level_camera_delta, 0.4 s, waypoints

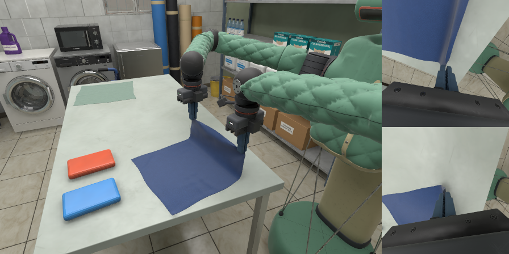R 2 407 809, 0 100 0, 82 0 57, 3. L 154 409 587, 0 100 0, 82 0 57, 3. Camera 508, -1 49 87, 100 2 0

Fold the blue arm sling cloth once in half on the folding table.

R424478446500499500501 L426479447500499500501
